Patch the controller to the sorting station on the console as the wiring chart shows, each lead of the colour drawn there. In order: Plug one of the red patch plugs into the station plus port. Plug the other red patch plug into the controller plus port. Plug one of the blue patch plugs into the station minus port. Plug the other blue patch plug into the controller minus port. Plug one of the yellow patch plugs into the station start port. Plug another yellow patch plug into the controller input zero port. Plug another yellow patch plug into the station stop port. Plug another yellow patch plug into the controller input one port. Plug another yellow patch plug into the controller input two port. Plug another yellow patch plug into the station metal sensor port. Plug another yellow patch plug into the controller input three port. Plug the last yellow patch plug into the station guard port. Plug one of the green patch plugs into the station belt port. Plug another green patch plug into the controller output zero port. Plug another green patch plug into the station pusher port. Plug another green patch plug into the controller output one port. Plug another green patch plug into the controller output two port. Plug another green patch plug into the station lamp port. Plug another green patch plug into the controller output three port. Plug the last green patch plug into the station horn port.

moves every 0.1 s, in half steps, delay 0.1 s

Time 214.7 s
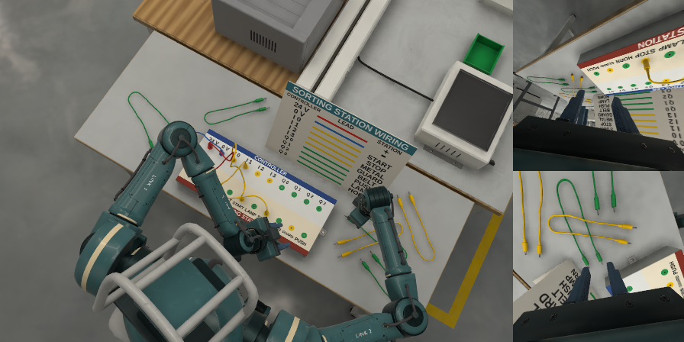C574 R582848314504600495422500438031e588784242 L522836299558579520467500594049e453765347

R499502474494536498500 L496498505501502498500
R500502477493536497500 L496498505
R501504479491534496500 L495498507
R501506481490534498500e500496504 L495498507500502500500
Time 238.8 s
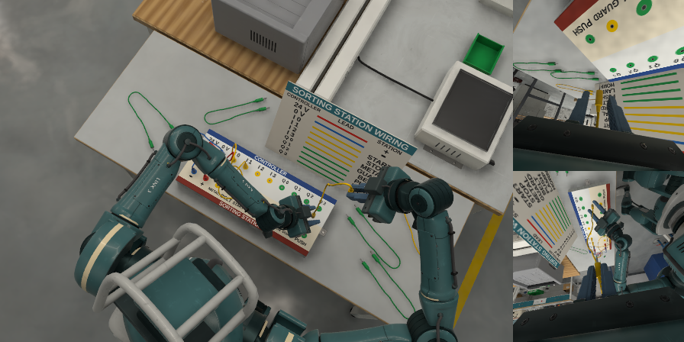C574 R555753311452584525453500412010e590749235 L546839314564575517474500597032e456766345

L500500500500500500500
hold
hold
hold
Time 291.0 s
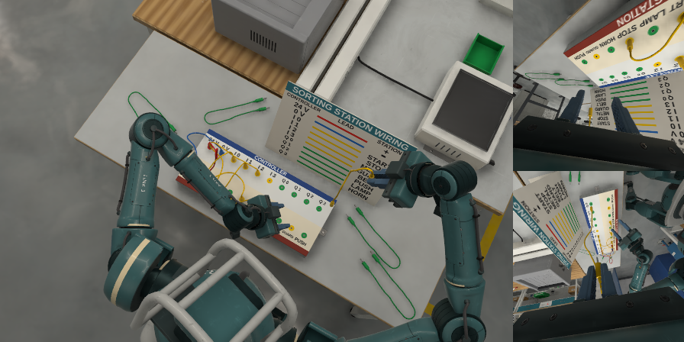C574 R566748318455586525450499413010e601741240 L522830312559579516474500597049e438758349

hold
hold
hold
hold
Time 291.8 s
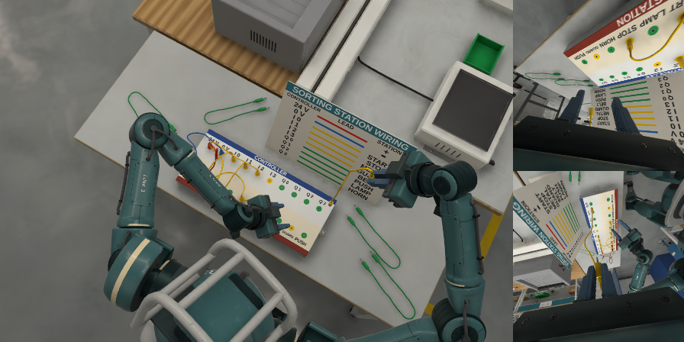C574 R566748318455586525450499413010e601741240 L522830312559579516474500597049e438758349

hold
hold
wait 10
L507500503500500500483
L516500504
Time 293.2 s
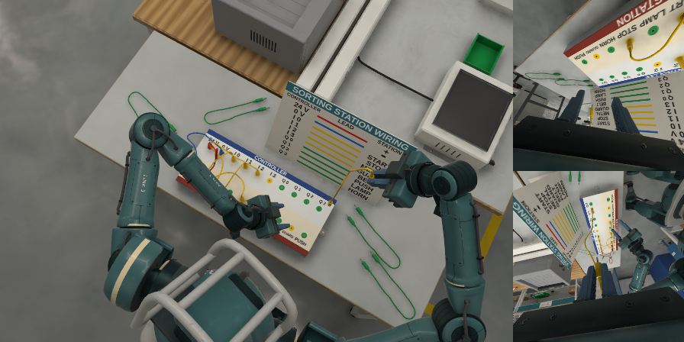C574 R566748318455586525450499413010e601741240 L522830312559579516474500597049e438758349

L529502507501500498500
L540504509
L544504513501500498500
L546504513
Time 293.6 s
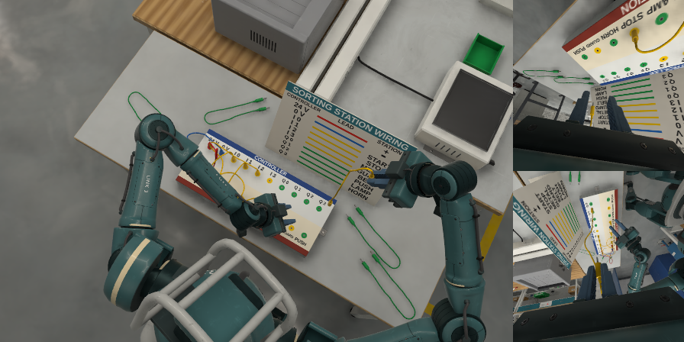C574 R566748318455586525450499413010e601741240 L528831314560579516474500597032e442759348

L548504514501500496500
L548504514e530502494
L546506513e530500494
L544504513499500497500e529506492
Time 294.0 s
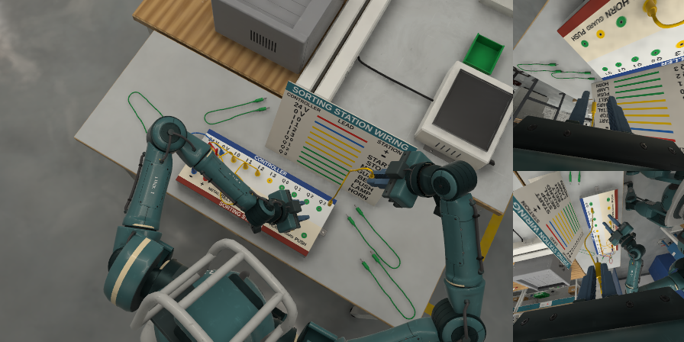C574 R566748318455586525450499413010e601741240 L539832317561577516474500597032e449760347

Re499496497 L544504513500500496500e529506492
L547502511
L543500510
L535502509501500498500
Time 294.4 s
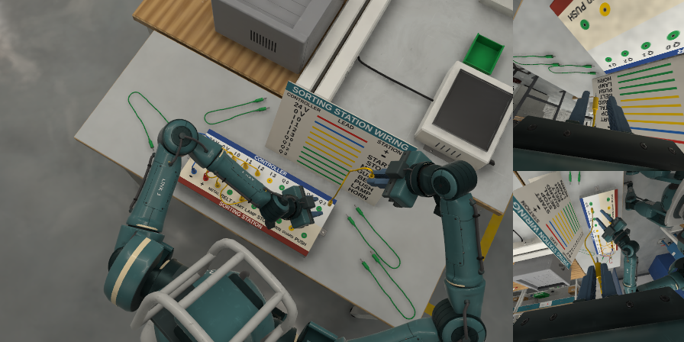C574 R566748318455586525450499413010e601740240 L550832320563576516474501597032e457761345

L533502510
L529500507
L522498504
L514500503
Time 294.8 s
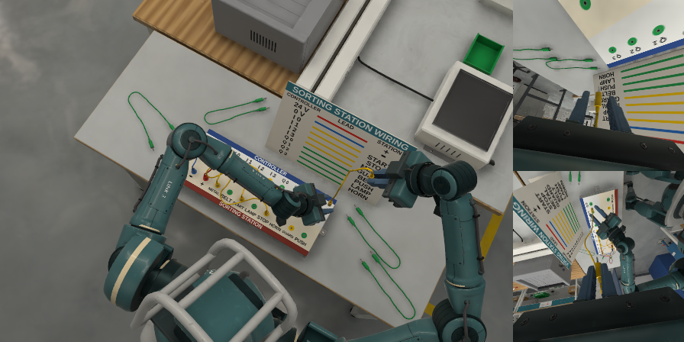C574 R566748318455586525450499413010e601740240 L556833322563576516474501597032e460761344

L506500502
hold
hold
hold
L500500500500500500467
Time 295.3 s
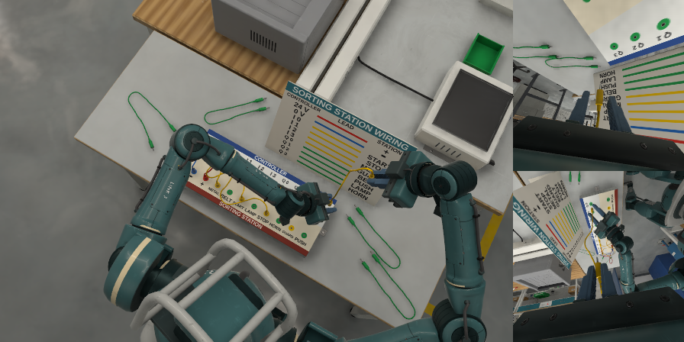C574 R566748318455586525450499413010e601740240 L558833322563576516474501597032e462762343

hold
hold
hold
hold
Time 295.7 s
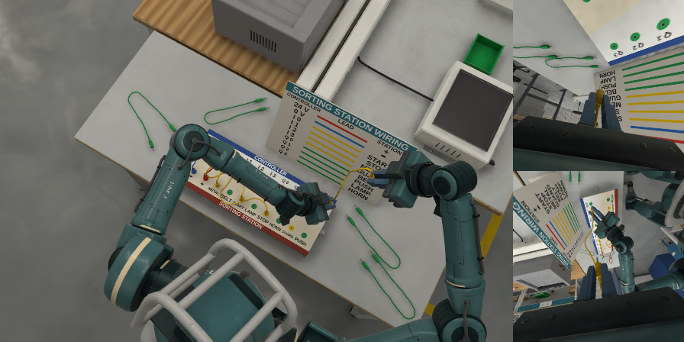C574 R566748318455586525450499413010e601740240 L558833322563576516474501597011e462762343

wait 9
R500508500 L496500500
R502518501 L490500498499500502500
R502534501502498501500 L482500497499500504500
R502548501 L474498496499500504500
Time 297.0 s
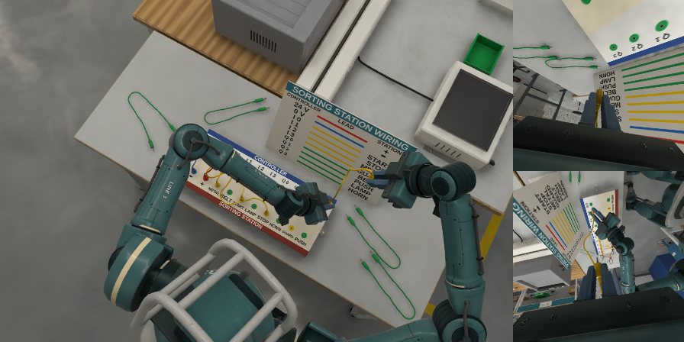C574 R567750318455586525450499413010e602741240 L557833322563576516474501597010e461761344

R502564501501498503500 L464498495500498506500
R504576501500498504500 L456498492500498506500e481482506
R506582500503498503500 L454498491498498506500
R504584501503498503500e512536479 L452498492497498507500
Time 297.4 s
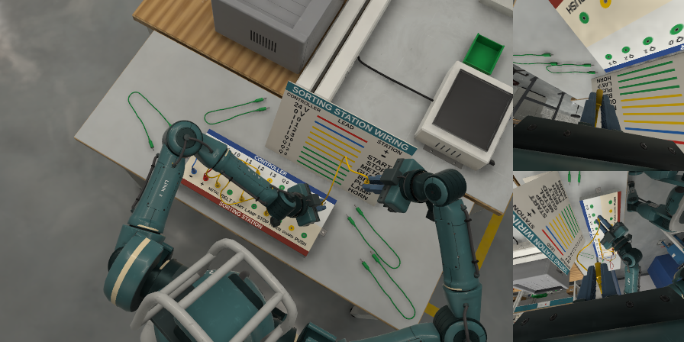C574 R567764318453585525452499412010e605749237 L549832320560578516473500596010e457759345

R499584504501496503500e509534482 L450500490497500507500
R496584505501496503500e507534492 L450498490499500508500
R493586506503498503500e506536489 L450498492499498508500
R492588505502498505500 L452498492497498507500
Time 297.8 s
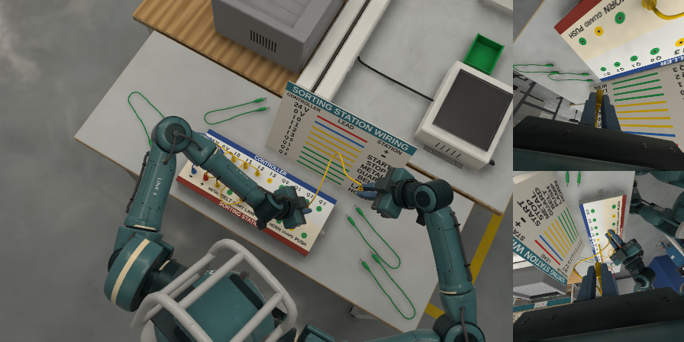C574 R567782319451583525454499411010e607757233 L539832318556582515473501596010e451756346

R490590505500498504500 L452498492497498507500
R486588508501498503500 L453496493497498507500
R488588508503496503500 L452498490497498507500
R488586508e498532506 L450498490499498508500
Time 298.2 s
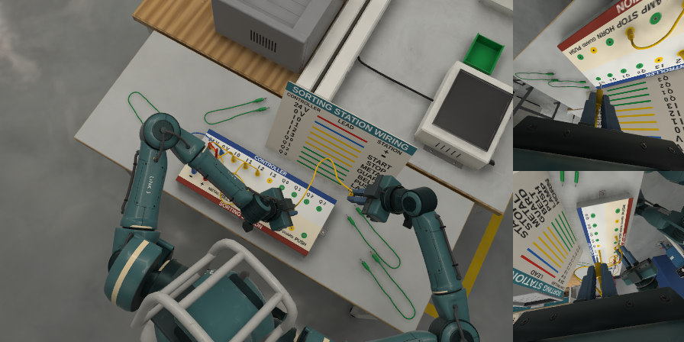C574 R564804320447581525456499410010e608768233 L527831316550585514471501596010e442754348

R488586510501498503500e496530509 L450498490499500508500
R485584511503498503500e495532513 L450498492498500506500
R478582513503498503500 L452498492498498506500
R470572517 L455498494497498507500e475486499
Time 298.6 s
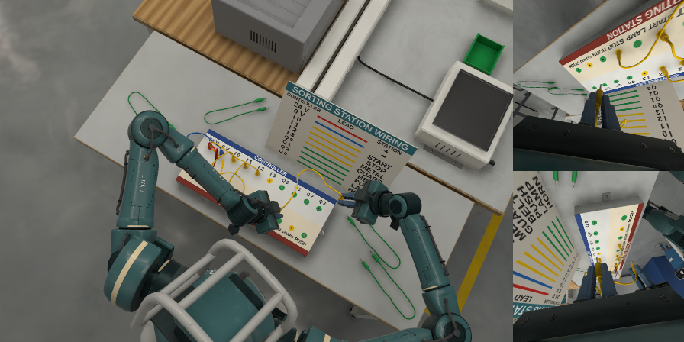C574 R562821322445580525458499409010e607773235 L517831314547587514471501596010e437752348

R462568522501500503500 L462498494e479486499
R454564530501500503500 L470498495499500504500e481492499
R449562532501500503500 L478500496499500504500
R449558532 L486502497
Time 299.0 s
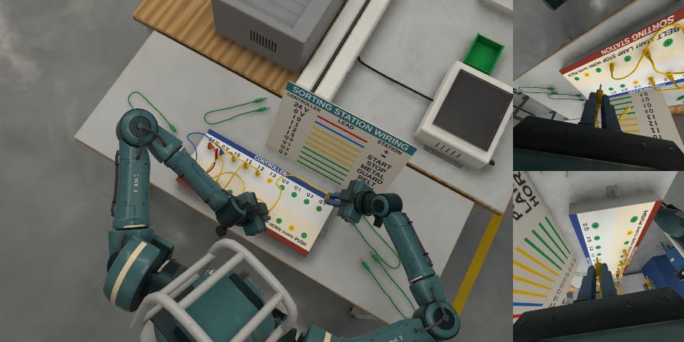C574 R554836327443578526458500409010e604780242 L509830313543589513470501595010e432750348

R451552533501500503500 L494500498
R449548532
R447540531
R446532529502502501500
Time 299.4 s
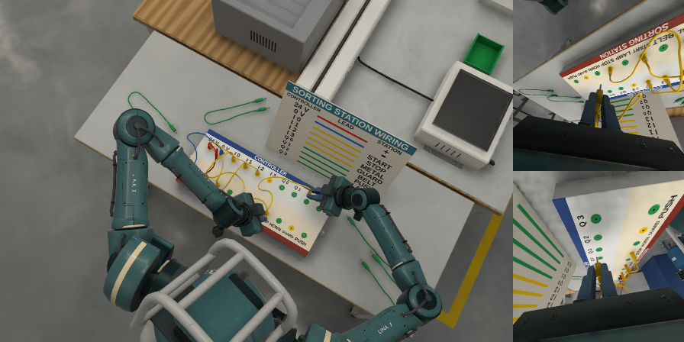C574 R543848334441577526459499409010e598787251 L507830312542590512470501595010e431750348

R448522525e476510536
R448514523
R450510526
R452510525
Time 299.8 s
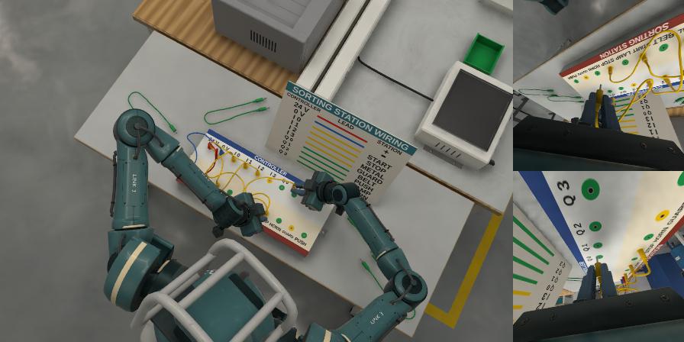C574 R531853340441576527458499409010e592791259 L507830312542590512470501595010e431750348

R457508524
R460506521
R465506519
R470506517
